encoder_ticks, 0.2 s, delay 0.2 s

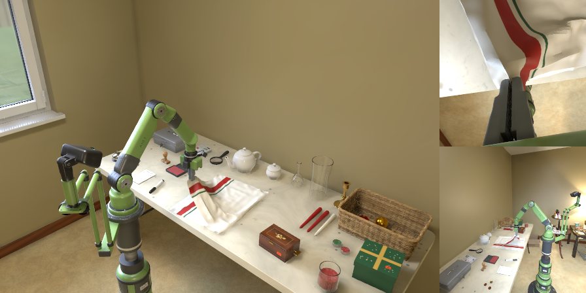R joints -43 34 110 -11 42 -18, 283 268 160, 0 0 -100, 77 -64 0, 2. Camera 363 -1301 1153, 3 89 -45, 100 -4 0
1554,2437,3295,1924,2528,1845,2

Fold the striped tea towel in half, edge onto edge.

1493,2474,3392,1970,2372,1945,2
